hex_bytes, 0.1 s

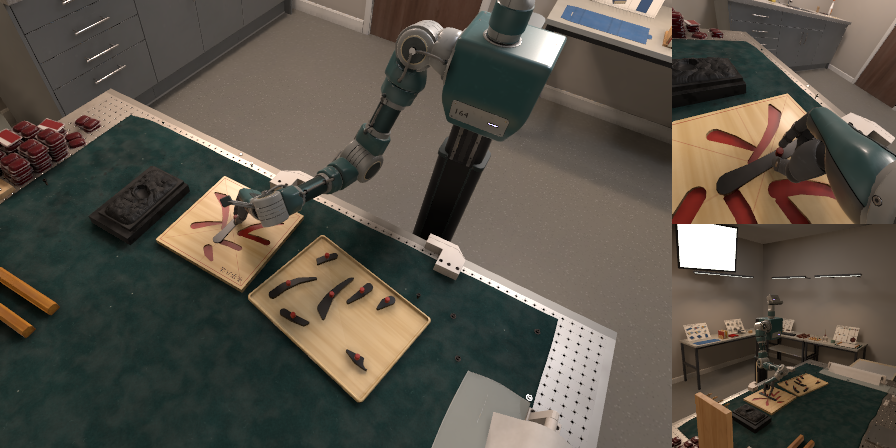R -214 973 780, -43 90 1, -16 -8 98, 7, tips 15 32 125, 16 63 126, 7 45 65, -10 42 58, -22 41 53. Base. Camera 1811, 5 78 62, 100 -7 0

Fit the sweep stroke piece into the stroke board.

8177FE7AE800800800DD380080080080080080080080C7F9800800800800800800800800800
